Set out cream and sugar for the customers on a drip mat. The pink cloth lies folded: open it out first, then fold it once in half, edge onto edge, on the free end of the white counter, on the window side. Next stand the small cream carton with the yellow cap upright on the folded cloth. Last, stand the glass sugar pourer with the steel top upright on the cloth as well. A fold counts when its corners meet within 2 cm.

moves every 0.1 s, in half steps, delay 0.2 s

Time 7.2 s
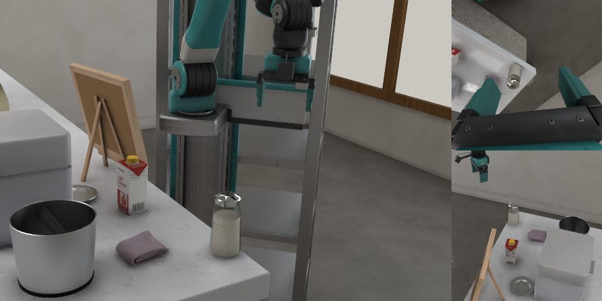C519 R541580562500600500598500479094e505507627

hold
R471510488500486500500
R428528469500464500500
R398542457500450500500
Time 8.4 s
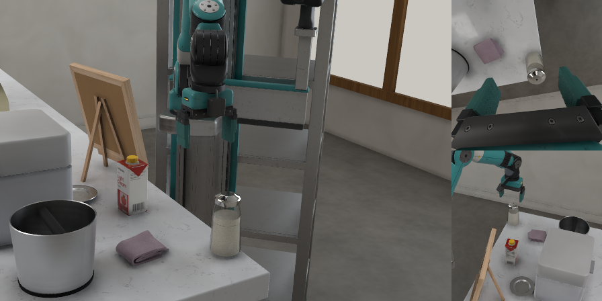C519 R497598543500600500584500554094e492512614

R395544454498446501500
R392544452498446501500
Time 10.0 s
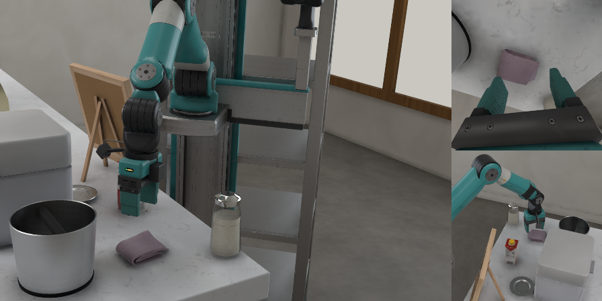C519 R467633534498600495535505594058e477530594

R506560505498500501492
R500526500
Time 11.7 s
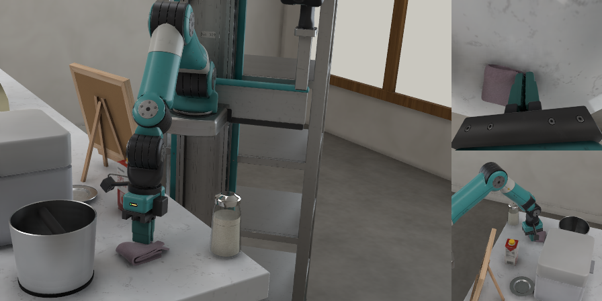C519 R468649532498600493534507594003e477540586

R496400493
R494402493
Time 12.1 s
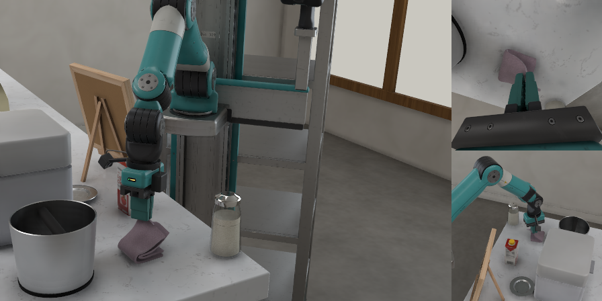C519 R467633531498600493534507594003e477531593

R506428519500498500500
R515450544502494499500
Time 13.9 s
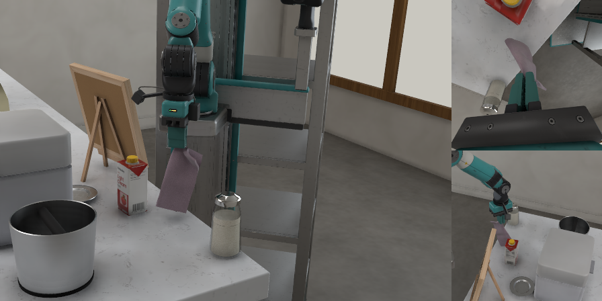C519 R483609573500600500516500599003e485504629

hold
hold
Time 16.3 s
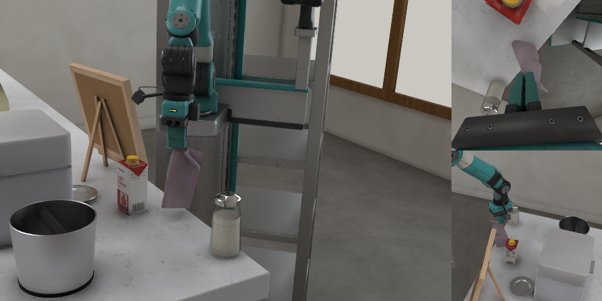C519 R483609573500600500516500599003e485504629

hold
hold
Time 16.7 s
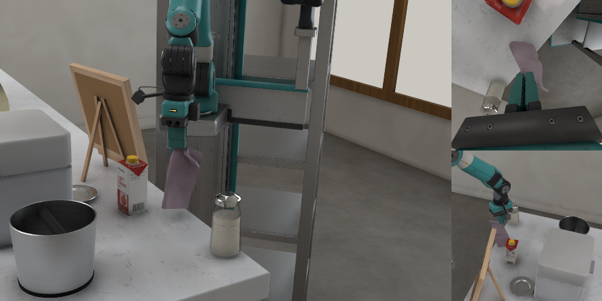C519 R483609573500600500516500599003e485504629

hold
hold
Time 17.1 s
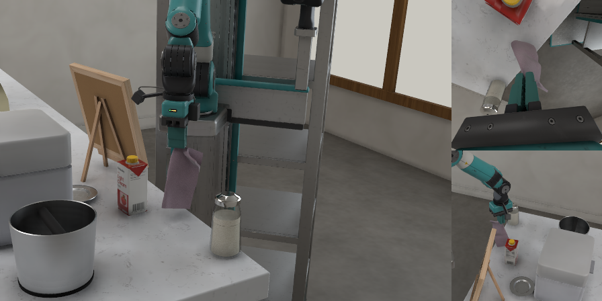C519 R483609573500600500516500599003e485504629

hold
hold
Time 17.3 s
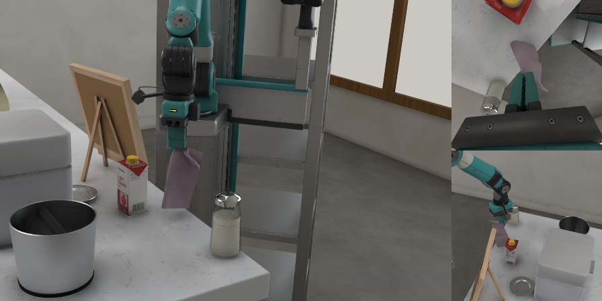C519 R483609573500600500516500599003e485504629

hold
hold
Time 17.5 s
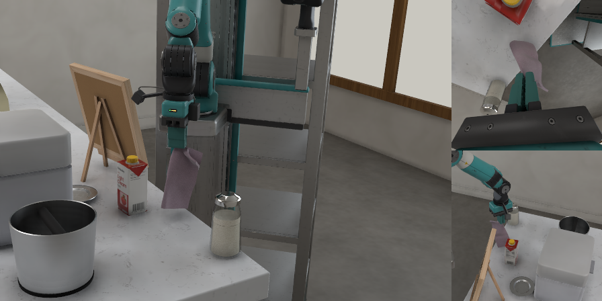C519 R483609573500600500516500599003e485504629

hold
hold
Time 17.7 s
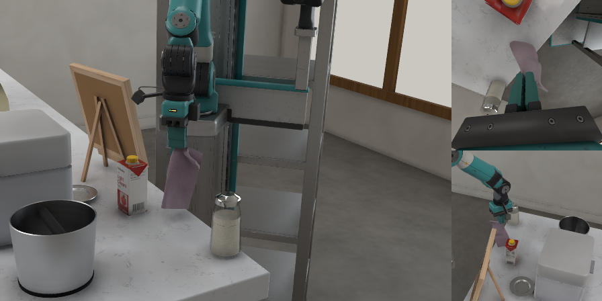C519 R483609573500600500516500599003e485504629

hold
R499502498500506500500
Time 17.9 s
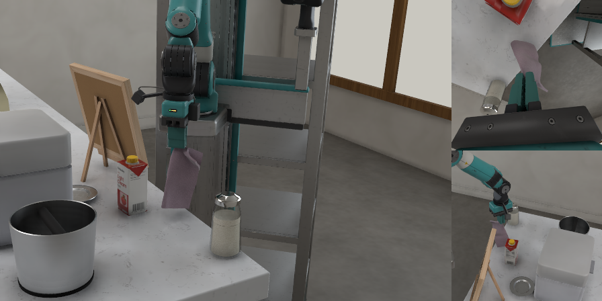C519 R483609573500600500516500599003e485504629

R500506494500540500500
R502510485500574500500
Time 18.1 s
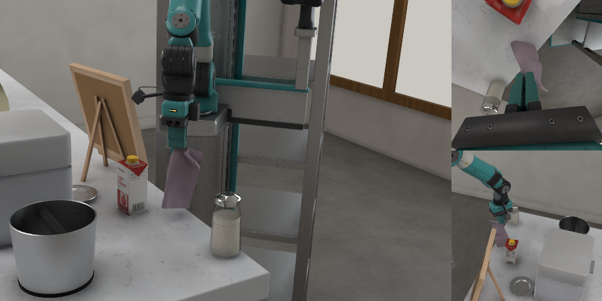C519 R483609573500600500517500599003e485504629

R502518470500572500500
R501528460500550500500
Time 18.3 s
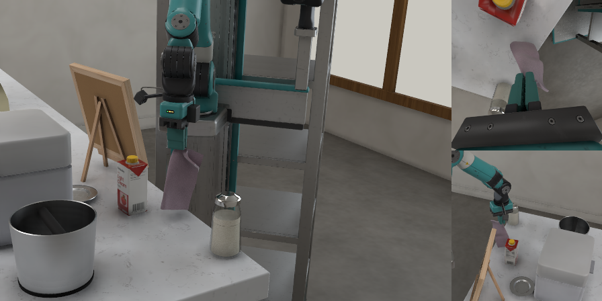C519 R483610572500600500535500594003e485505628

R501538448500526500500
R502542441502508501500
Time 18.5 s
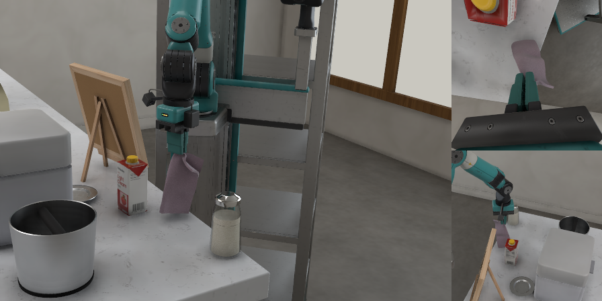C519 R483612568500600500557500582003e485506625

R503544439
R504544441504500499500
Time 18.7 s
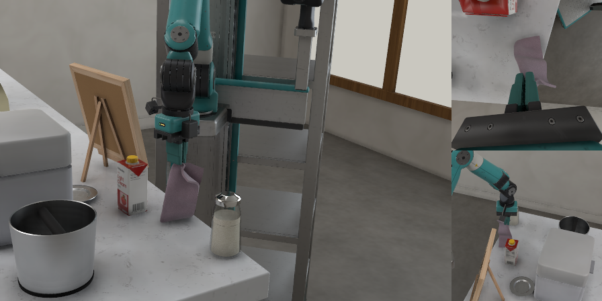C519 R483616562500600500563500578003e485509618

R502546441504500499500
R501550439504500501500
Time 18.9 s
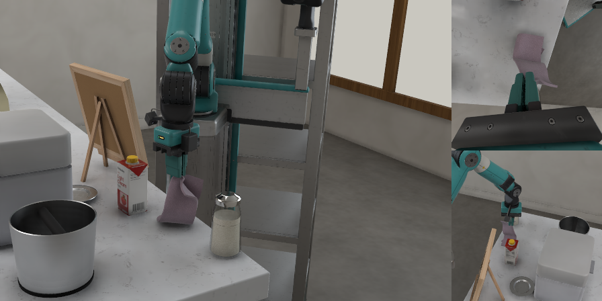C519 R483621556500600502563499578003e485514611

R502552443504500501500
R503554445504500501500
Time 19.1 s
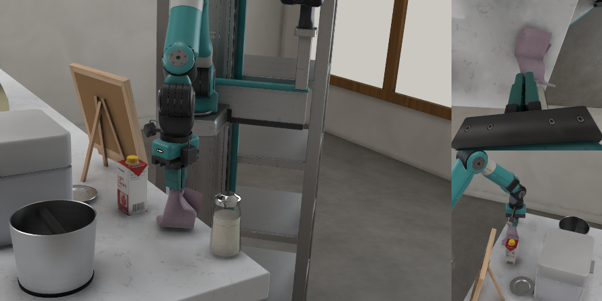C519 R483626549500600504563497578003e485519604

R502552449506500500500
R502548449506500500500
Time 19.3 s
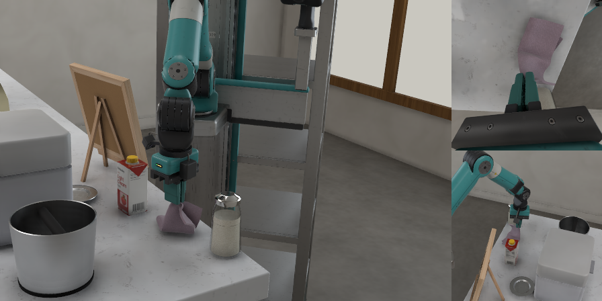C519 R484632543500600506563495578003e485525597

R501544454
R502540458502500499500
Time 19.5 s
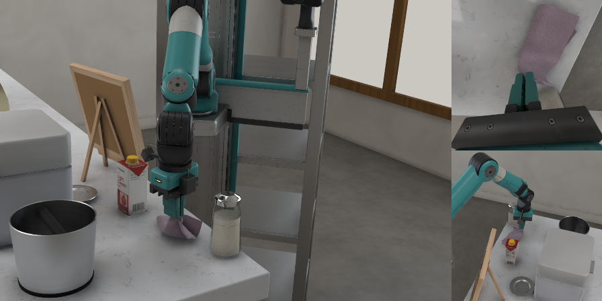C519 R484637538500600509563493578003e486532591

R501536460504500499500
R501536460504502501510
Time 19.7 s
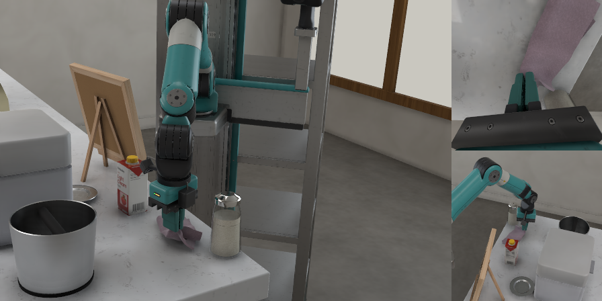C519 R484642533500599510563493578003e486539587

R502522470498502501507
R503508480492500500507
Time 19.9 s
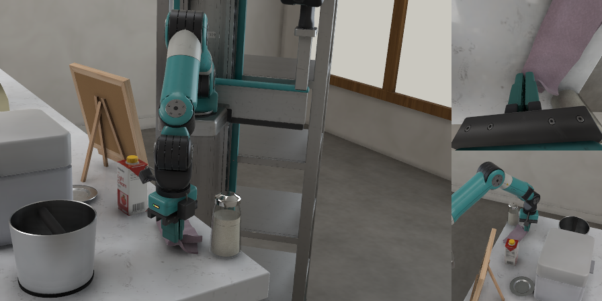C519 R484646528500599512563491577003e486545583

R500500485487500500500
R500500485487500500511
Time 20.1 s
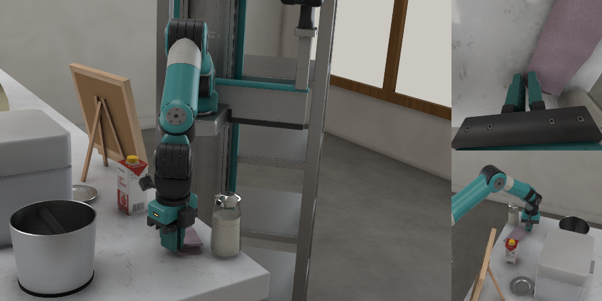C519 R484648526500599511563492577009e486549581

R500500485487500500500
R500500487489500499500
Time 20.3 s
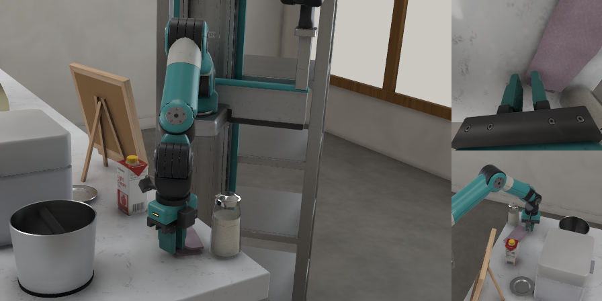C519 R484648524500600506563496577025e486549581

hold
hold
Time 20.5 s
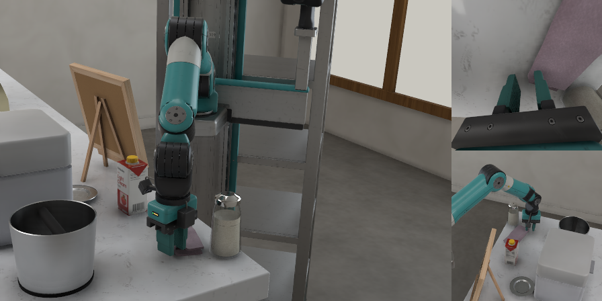C519 R484648523500600502563499578026e486548581

hold
R500466508500502500500
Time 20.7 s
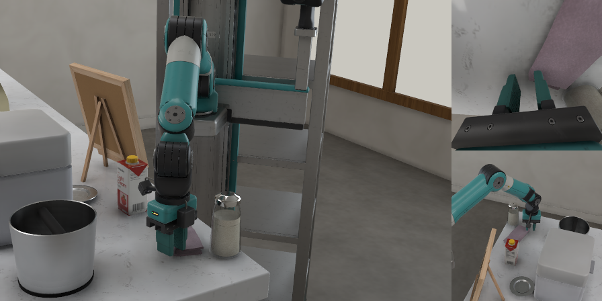C519 R484648522500600500563500577026e486548582

R500436521500508500503
R500430542500520500500
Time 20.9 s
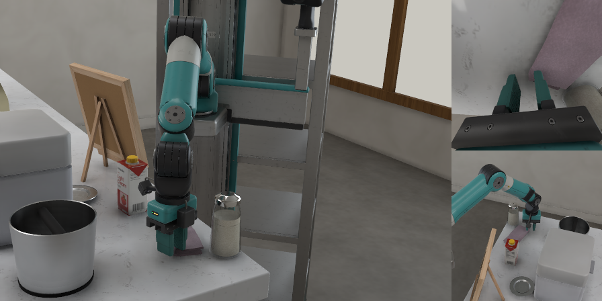C519 R484648522500600500563500577026e486548582

R497442561500530500500
R497444574500534500500
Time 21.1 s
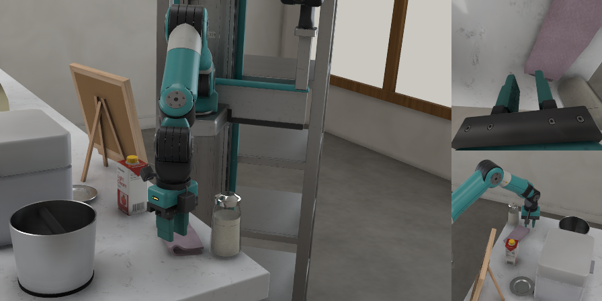C519 R484639525500600500567500575029e486542585

R498446580500538500500
R498448578502538499500
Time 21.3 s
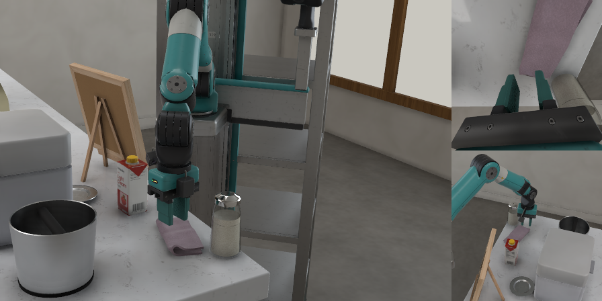C519 R484633532500600500575500566029e485534590

R498446578502536499503
R498446578502536499500
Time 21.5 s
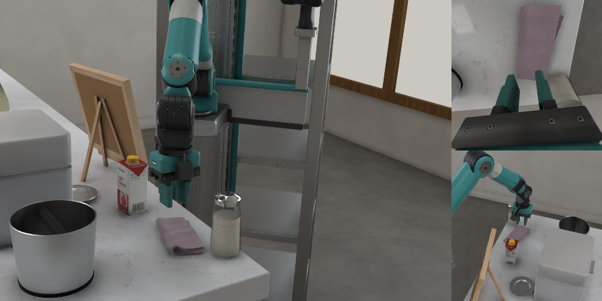C519 R484628541500600499584500555029e485526596

R499450575502534501500
R497470547502522501500
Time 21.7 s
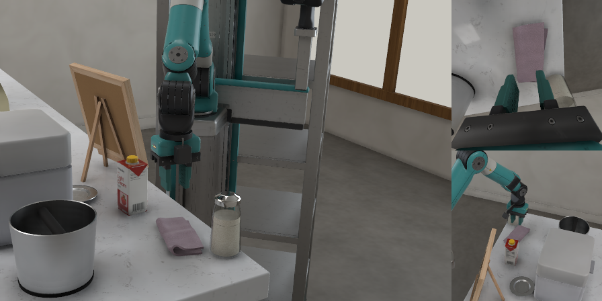C519 R484622549500600499590500543032e485519604

R499490517
hold
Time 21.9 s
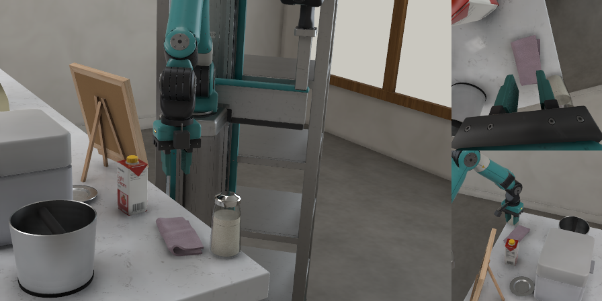C519 R483617557500600500595500532032e485513611

R500498500500500500500
hold
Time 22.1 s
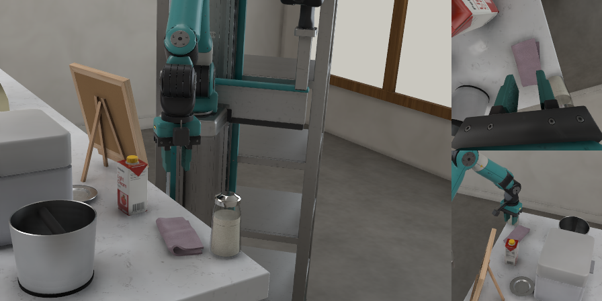C519 R483617557500600500595500531032e486512613

R500500500
hold
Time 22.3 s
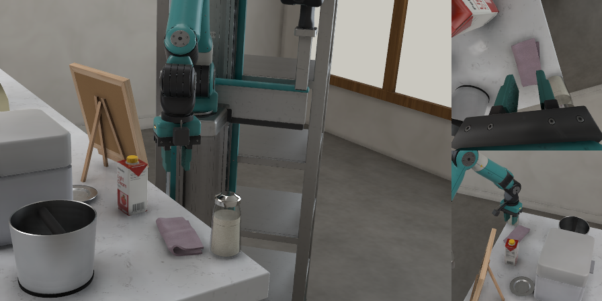C519 R483616557500600500595500531032e486512613

hold
hold
R518538482499498502500
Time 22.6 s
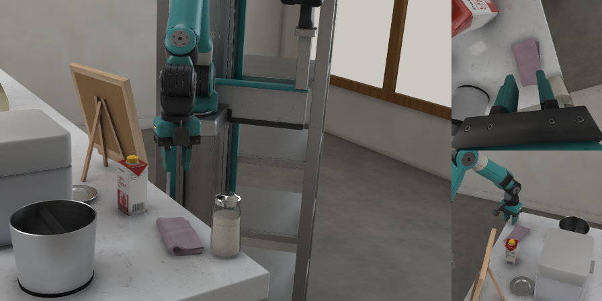C519 R483617557500600500595500531032e485512613

R534574465497496505500
R542592459499494504500
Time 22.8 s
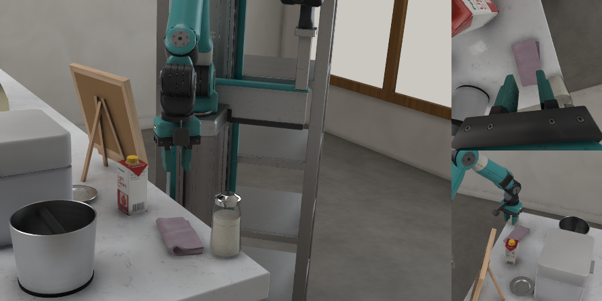C519 R483617557500600500595501531032e485512613

R539588462497494505500
R529594471
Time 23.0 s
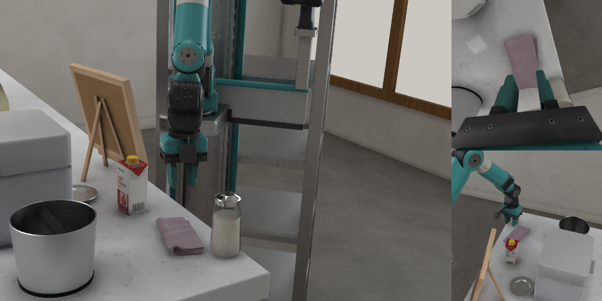C519 R488627553498600499595502533032e488517607

R520594482499498502500
R508570491
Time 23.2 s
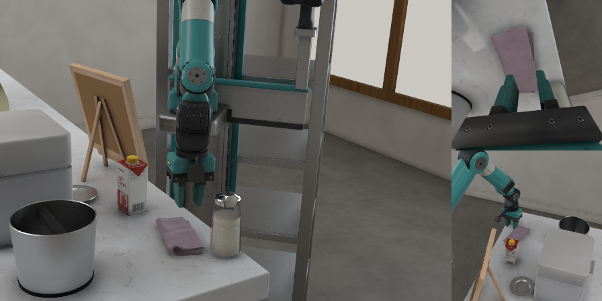C519 R492637549496600499594504534032e491523599

R503544497498500501492
R496518501
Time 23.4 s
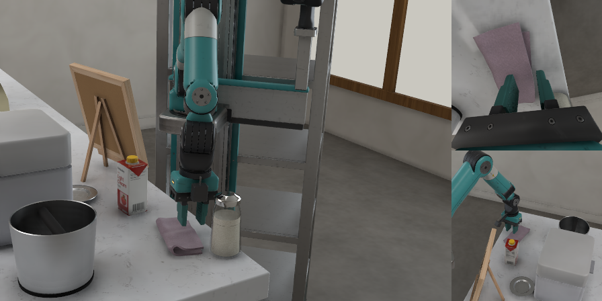C519 R493646547495600499594505535032e493530593

R494506500500500500490
R493500498
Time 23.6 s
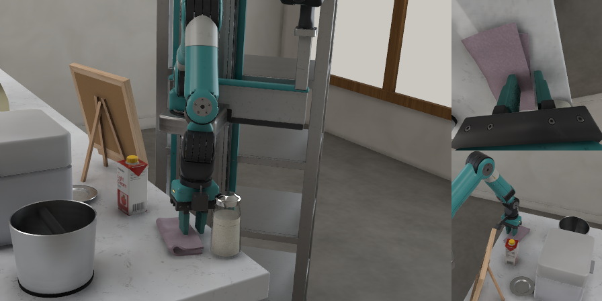C519 R493650547495600498594505535024e493534590

R493500496500500500492
R493498496
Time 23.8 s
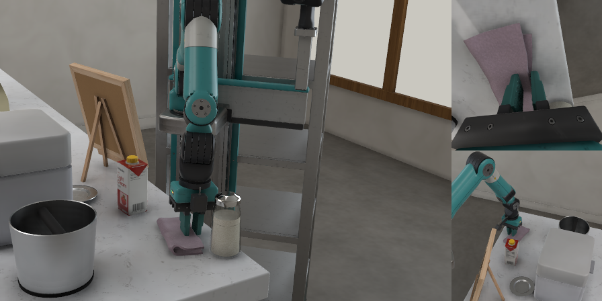C519 R492650547495600498594505535016e493534590

R493498498
R493500498500500500495
